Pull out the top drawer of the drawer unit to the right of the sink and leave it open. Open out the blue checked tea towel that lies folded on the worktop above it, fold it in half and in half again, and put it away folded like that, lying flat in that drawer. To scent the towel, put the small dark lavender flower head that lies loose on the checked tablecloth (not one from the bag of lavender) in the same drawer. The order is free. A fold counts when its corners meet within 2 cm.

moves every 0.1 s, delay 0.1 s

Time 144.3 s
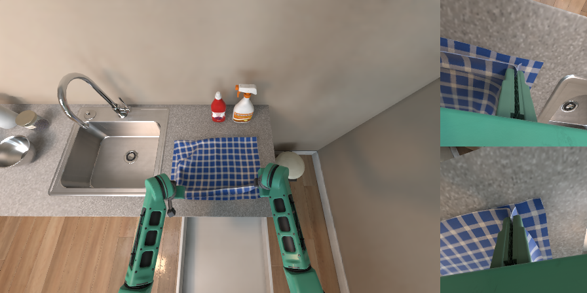C569 R545703274500600500499500400002e558634180 L448703264500600500400500503002e438635170 E500569

R500511498 L499510498
R501509501 L501508500
R501508502 L502509500
R501509501 L502509500
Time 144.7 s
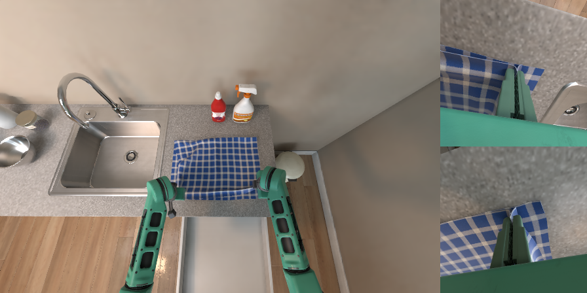C569 R544707273500600500499500400002e558634180 L448707264500600500400500503002e438635170 E500569

R502508501 L501508500
R501506501 L501505500
hold
R500501500
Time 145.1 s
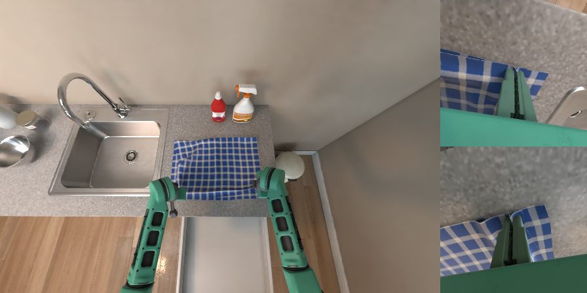C569 R545710274500600500499500400002e558634181 L448710264500600500400500503002e438635171 E500569

L500501499
hold
R500501499499500500510 L500501499500501500510
R500501498 L499501499
R500500497500500500517 L498500499499500500517
R500499495 L496500499
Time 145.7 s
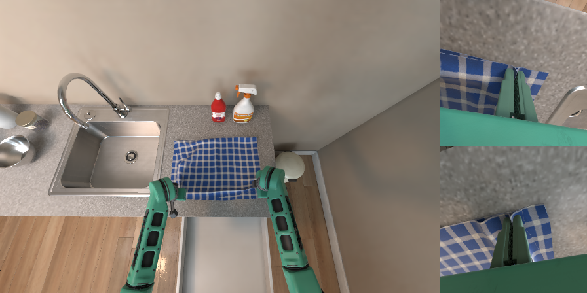C569 R545710273500600500499500400004e558634181 L448709264500600500400500504008e438635171 E500569

R500499495500500501524 L495500499500500500520
R500499494 L494500499
R500500494499500500518 L494501498500500500512
R500500493 L494501498
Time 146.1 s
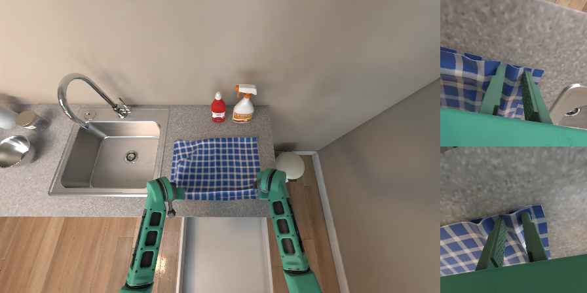C569 R545708272500600500499500400034e558634179 L446708264500600500400500504031e438635170 E500569

R500501493499500500510 L494501498499500500513
R500501492 L494501498
R500501493 L495501499
R500501493 L495501498
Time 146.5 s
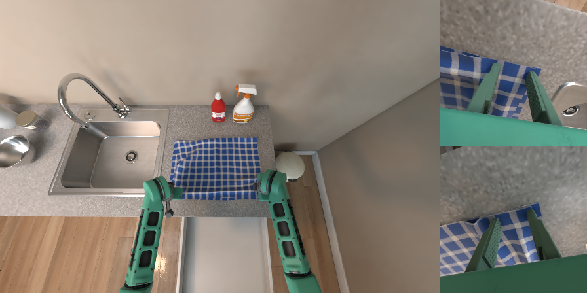C569 R545708270500600500499500400043e558634177 L444708264501600500400501504043e439635170 E500569

R500498495 L496498498
R500494497 L497494498
R500487499 L499487500
R500480501 L500480502
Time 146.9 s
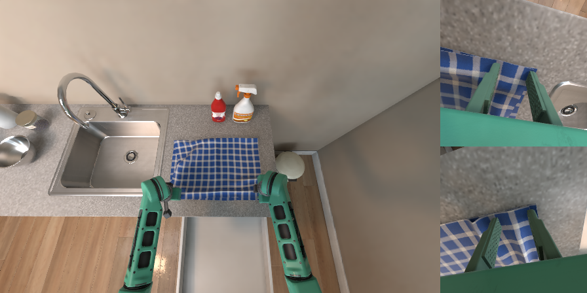C569 R545705268500600499499499400044e559633176 L443705264500600499400500504044e439635170 E500569

R500476501 L500476501
R500476500 L500476499
R500481500 L500481499
R500490500 L500490501
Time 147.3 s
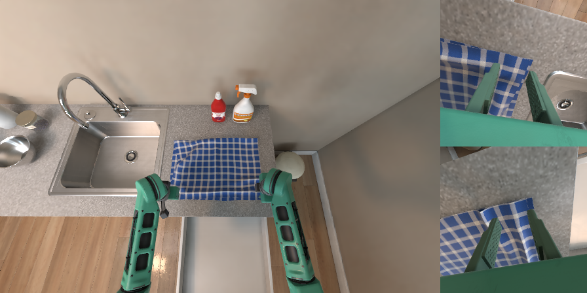C569 R545696269500600500499500400044e559632175 L443696264500600500400500504044e439634170 E500569

hold
L500500500
hold
R498500500500502500524 L500500502500502500492
R488499501500511500500 L500498514500511500500
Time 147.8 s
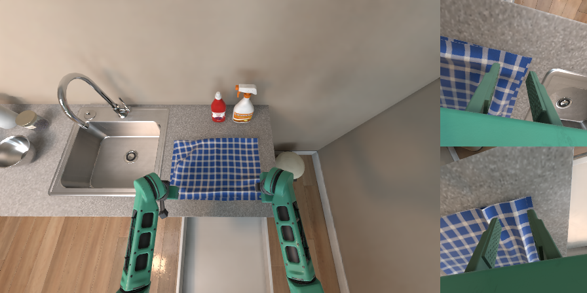C569 R545696269500600499499499400044e559632175 L443695264500600499400500504044e439634170 E500569

R477497502500520500500 L499496527500520500500
R470496503500525500500 L499495536501526500500
R469496502500526500500 L499496537500528500500
R469497500500526500500 L499496535500527500500
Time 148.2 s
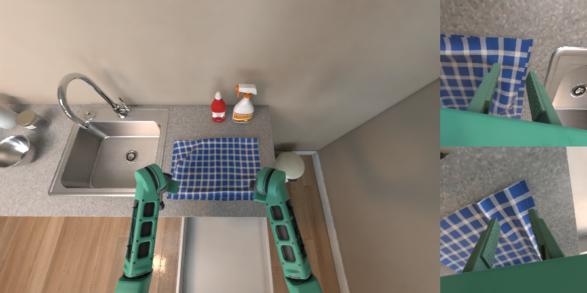C569 R536694269500600500472500404056e559633178 L443694275500600499405500532036e439635182 E500569

R469496501500526500500 L499495536500527500500
R470496501500526501500 L499495534501527500500
R471497502500526501500 L500496534501527500500
R472498501500526501500 L500497533501527500500
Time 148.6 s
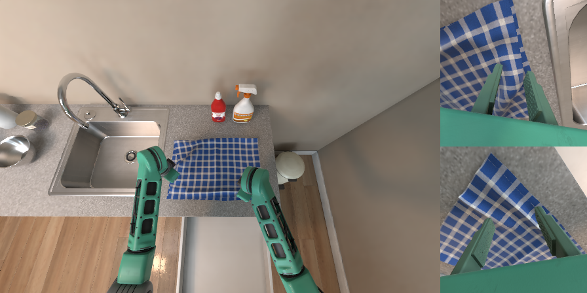C569 R523693270500600500439500421068e558634183 L443692289500600499424500565036e440634196 E500569

R472499501500526500500 L500498533500527500500
R471500501500526500500 L500499534500527500500
R468501501500526500500 L500500539500527500500
R463504501500526501500 L501503547501527499500
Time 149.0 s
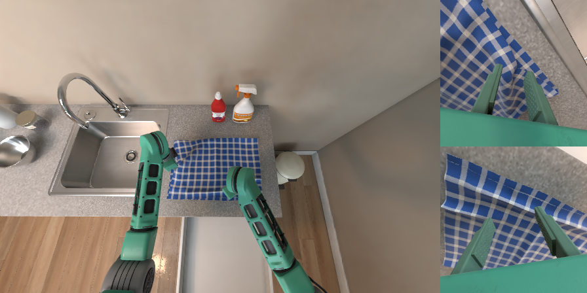C569 R512693270500600500415500448068e556634188 L443692303500600499454501589036e440630211 E500569

R460508501500526501500 L502507554501527499500
R461511501500526501500 L502511556501526500500
R465511500500524501500 L503512552501525500500
R477507500500516501500 L502508534501516500500
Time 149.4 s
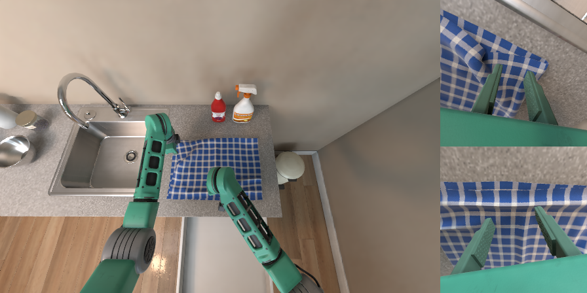C569 R496696270500600500402500482068e551634194 L443695324500600499491501600036e441620233 E500569

L501502513501506500500
hold
hold
R500499500500500500500 L500500501
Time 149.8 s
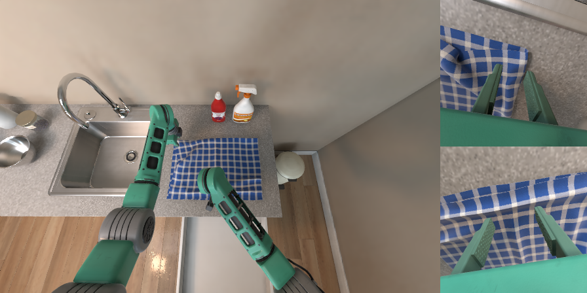C569 R492697270500600500400500492068e550634195 L444697330500600499501501600036e441618237 E500569

L500500501500500500500
R500500500
hold
hold
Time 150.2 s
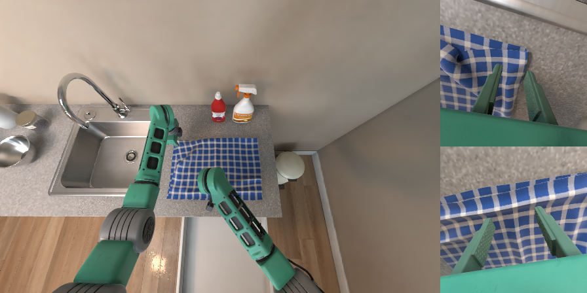C569 R492697270500600500400500492068e550634195 L444697330500600500501500600036e441617237 E500569

L498509499
L496518499
L495522499499500500500
L496518501
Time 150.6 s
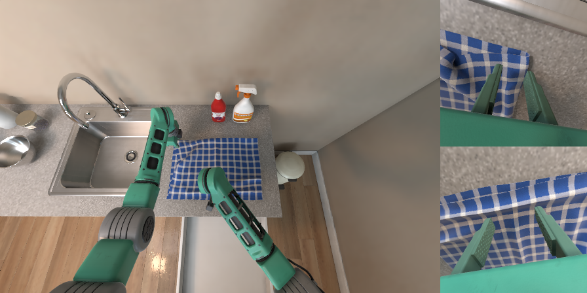C569 R492697270500600500400500492068e550634195 L442702330500600499500501600036e440617239 E500569

L498514501
L499512500
L500510499
L500508500
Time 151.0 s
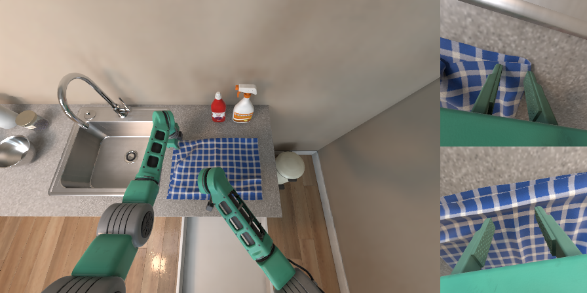C569 R492697270500600500400500492068e550634195 L442707330500600499501501600036e440615241 E500569

L500506500
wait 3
L500502499500500500496
L500502500500500500490
L500503501500500500490
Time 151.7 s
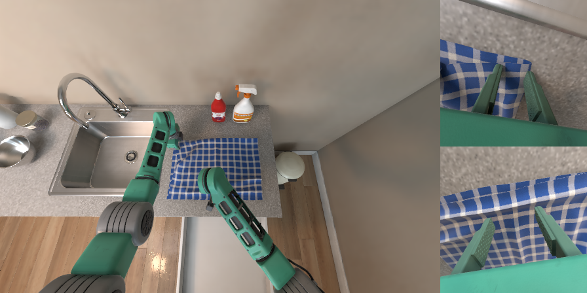C569 R492697270500600500400500492068e550634195 L442708330500600499501501600036e440615241 E500569

L500503502
L500503502
L500503501500500500490
L500503501
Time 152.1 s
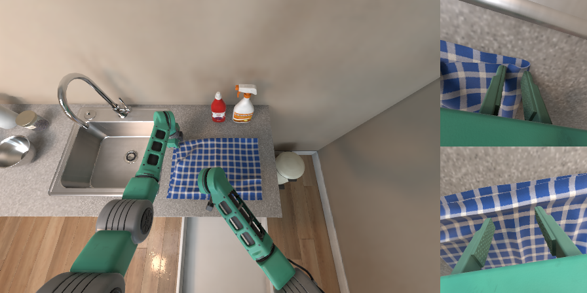C569 R492697270500600500400500492068e550634195 L442709331500600499500501600026e440613243 E500569

L501503501500500500490
L501503501
L501503501500500500490
L500502502
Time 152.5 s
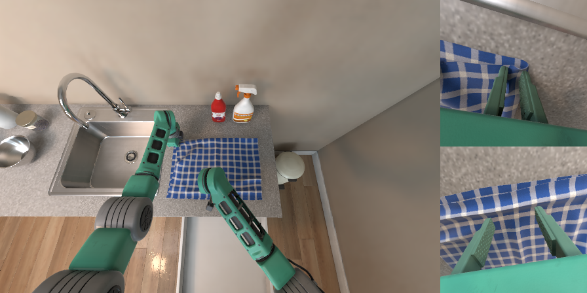C569 R492697270500600500400500492068e550634195 L442709332500600499500501600014e440612245 E500569

L500502502500500500493
L500503503500500500493
L500503503500500500495
L500502503
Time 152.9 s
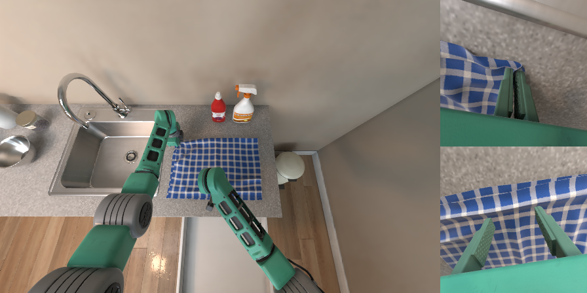C569 R492697270500600500400500492068e550634195 L442710333500600499500501600003e440609247 E500569

L500502502
hold
L500502500
hold
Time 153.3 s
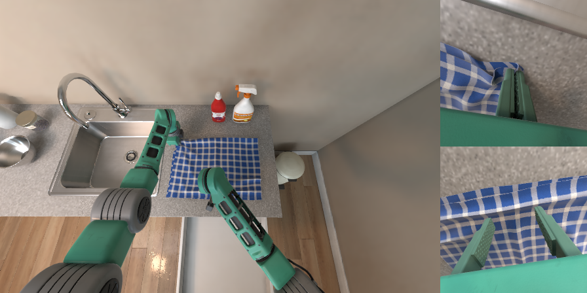C569 R492697270500600500400500492068e550634195 L442710334500600499500501600002e441607249 E500569

hold
L498499502504500500500
L495496503507500500523
L495495502506500500500
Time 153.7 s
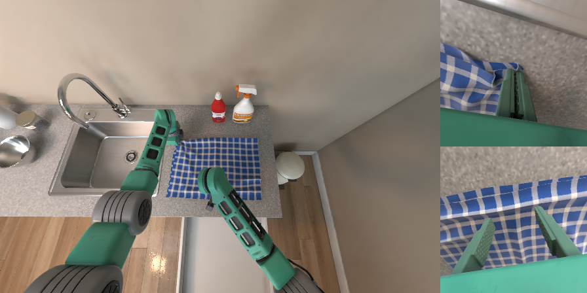C569 R492697270500600500400500492068e550634195 L441709335500600503500497600002e440612245 E500569

L497495503
L499496503502500500500
L499498501
L499499499
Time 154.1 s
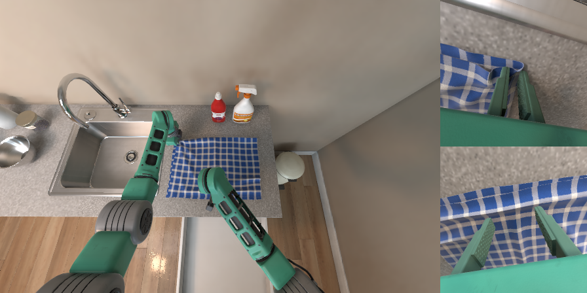C569 R492697270500600500400500492068e550634195 L440708335500600507500493600024e440615242 E500569

L500497502
L500498502
hold
L500500502
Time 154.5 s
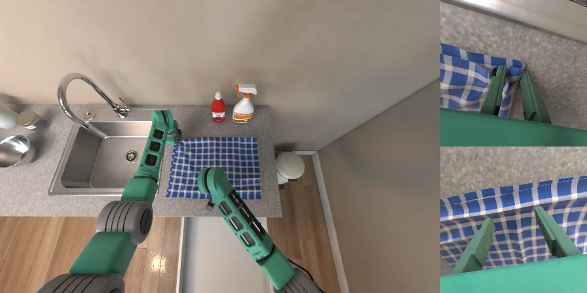C569 R492697270500600500400500492068e550634195 L440707336500600507500493600025e440614242 E500569

L500499503
L500498506503500500500
L500498509506500500500
L500498512508500499500
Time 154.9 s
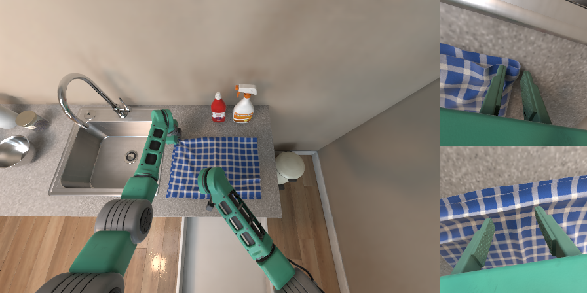C569 R492697270500600500400500492068e550634195 L440707338500599510500490599025e440615242 E500569

L501494515509501500500
L501482510505506501500
L503473503500510501500
L502478500498508501500e500497499
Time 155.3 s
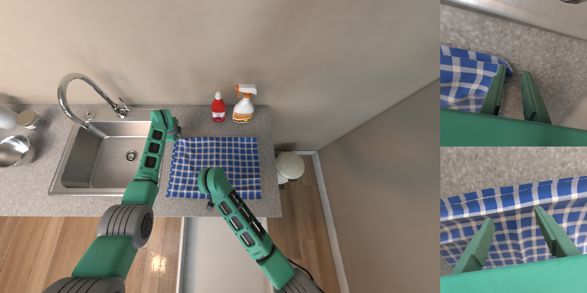C569 R492697270500600500400500492068e550634195 L441700342500598517508483598025e440616239 E500569

Re500502500 L501491500e500493502
Le500488502
Re500503500 L500500500500500500500e500488503
Re500502500 L500500500e500486503
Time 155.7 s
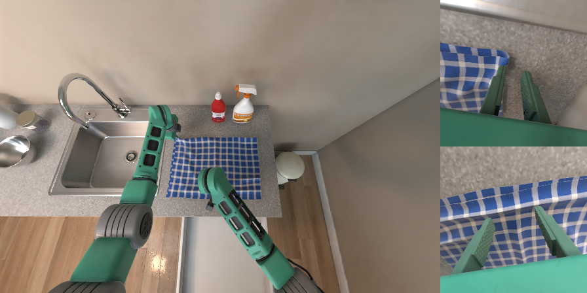C569 R492698270500600500400500492068e550635195 L441698342500599516511484598025e440614240 E500569

Re500502500 Le500485503
L502496498499504501540
Re500501500 L507484495497511501540e503491499
L515480493496518502540e505492498
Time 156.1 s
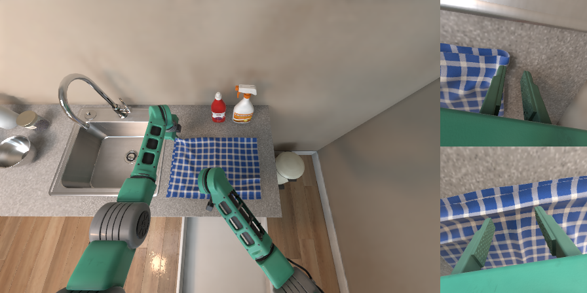C569 R492698270500600500400500492068e550636195 L442696341501599515517486597025e440609240 E500569

L524486492496524502540
L530496490496526502540
L531498490496527502540
L531497491497527502534
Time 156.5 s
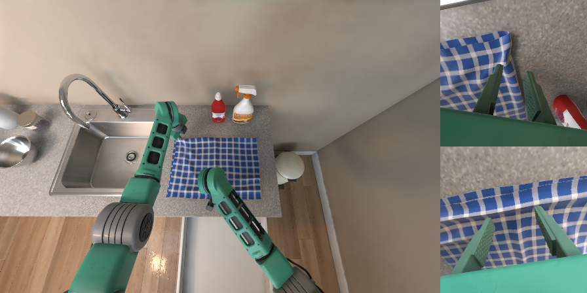C569 R492698270500600500400500492068e550636195 L453693338502600509550491586042e444608240 E500569

L531498491497526501500
L531498491497526501500
L530498491496526502500
L529497492497527502500
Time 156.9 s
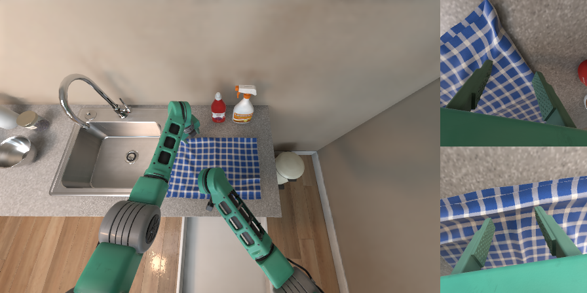C569 R492698270500600500400500492068e550636195 L465692334502600504578496562068e449606241 E500569

L530498491497527502500
L533502490497526501500
L538508489498526501500
L542514487499527500500e518502501
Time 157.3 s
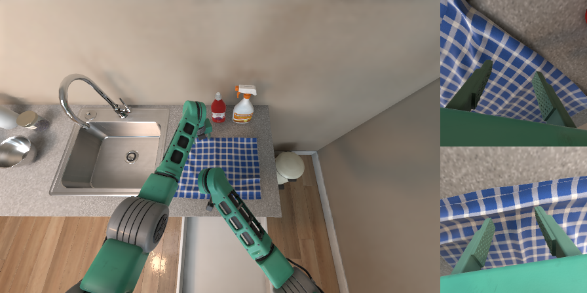C569 R492698270500600500400500492068e550636195 L479693330500600500596500529068e455604242 E500569

L546518486500527500500e520499501
L538516489500521500500e518493504
L521508495500512500500e511492504
Le503497501
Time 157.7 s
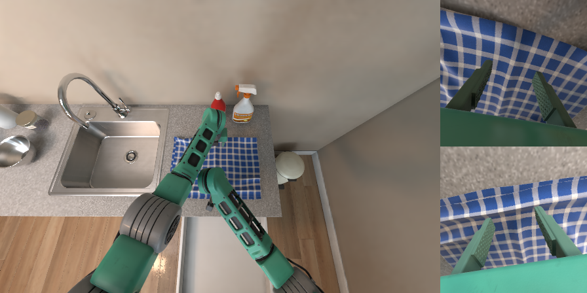C569 R492697270500600500400500492068e549636195 L493698326500600500600500499068e462601243 E500569

hold
L500500499
hold
hold
hold
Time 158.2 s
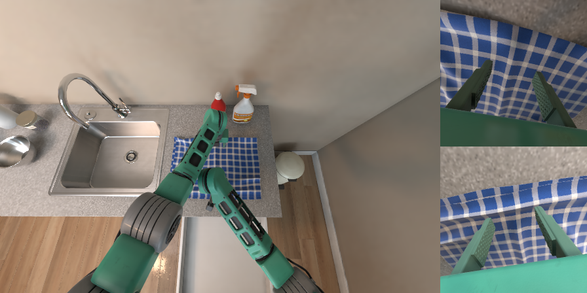C569 R492698270500600500400500492068e550636195 L493698326500600499600500499068e462601243 E500569

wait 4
R502500499 L502500500 B501502500
R504501498 L504500499 B501504500
R506500498 L506500498 B502506500
R508500497 L508500496 B503507500
R510500496 L510500495 B504509500
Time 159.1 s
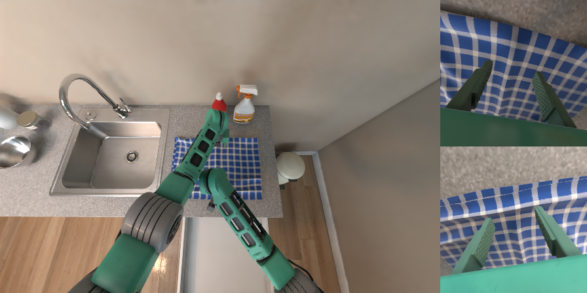C569 R494698269500600500400500492068e551637194 L495698325500600499600500499068e462601243 E500569

R511500496 L511500496 B505511500
R513501494 L512501495 B505513500
R514500495 L514500495 B505514500
R515500493 L515499494 B506514500
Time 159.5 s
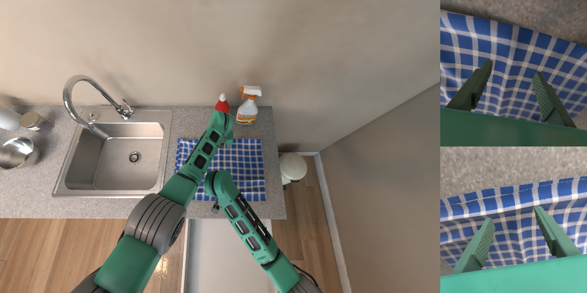C569 R499698268500600500400500492068e553637190 L500698323500600500600500499068e464601242 E500569

R515500494 L515500493 B506514500
R515500494 L516500494 B506515500
R515500494 L515500493 B506515500
R514501493 L513500494 B506514500
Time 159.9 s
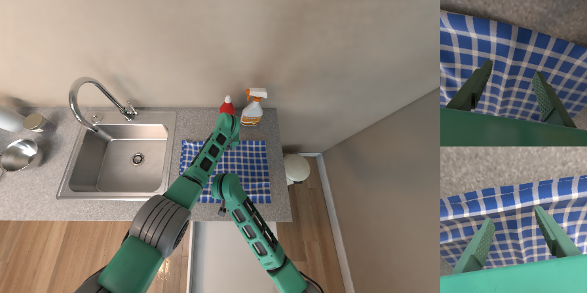C569 R505698265500600500400500492068e556637186 L506698320500600499600500499068e467602241 E500569

R514500495 L514500495 B505513500
R513500494 L513500495 B505512500
R511500495 L511500495 B504511500
R510500496 L510499496 B504509500
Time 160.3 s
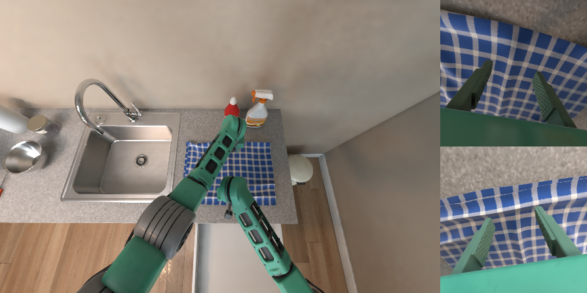C569 R510698263500600500400500492068e559637182 L511698318500600499600500499068e469601241 E500569

R508500497 L509500497 B503508500
R506500498 L506500498 B502506500
R503500499 L503500499
hold
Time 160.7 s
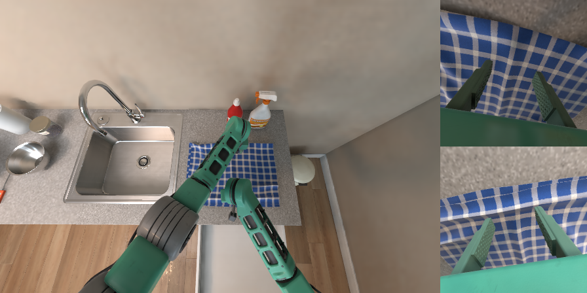C569 R513698262500600500400500492068e560637180 L514698317500600500600500499068e471601240 E500569

hold
hold
hold
hold
R500499500e500503500 L500499500e499504499
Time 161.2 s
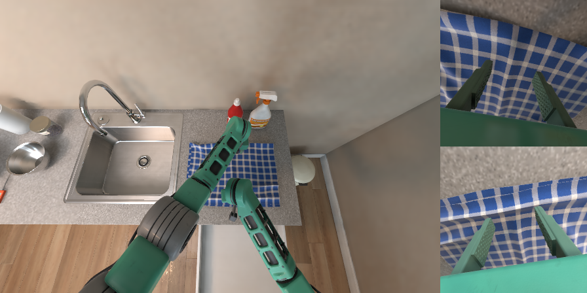C569 R513698262500600500400500492068e560637180 L515698317500600499600500499068e471601240 E500569

Re500507500 Le498508497
Re500511500 Le498512496
Re499514501 Le498513496
Re499517501 Le498515496
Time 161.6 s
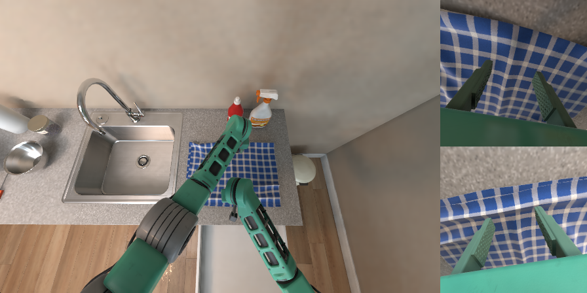C569 R513694262500600500400500492068e560637180 L515694317500600500600500499068e470601239 E500569

Re499519502 Le498517496
Re499519502 Le498518496
Re498518503 Le498517497
Re498517503 Le498515497
